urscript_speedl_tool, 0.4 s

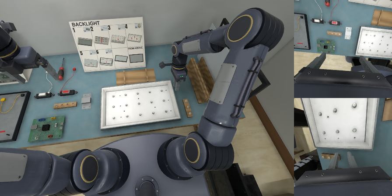R 168 650 420, 5 94 -33, -13 33 93, 28. L -396 402 296, 0 100 0, 99 0 15, 110. Base. Head -8 62. Camera 736, 0 88 47, 100 0 0

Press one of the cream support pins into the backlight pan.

speedl(in_tool([-0.072, -0.025, 0.013, -0.09, 0.00, 0.00]), a=5) # right
rq_move(190) # right
speedl(in_tool([0.000, 0.001, 0.000, 0.00, 0.00, 0.00]), a=5) # left
rq_move(0) # left
set_base([0.000, 0.000, 0.000])
set_head([0.00, 0.00])
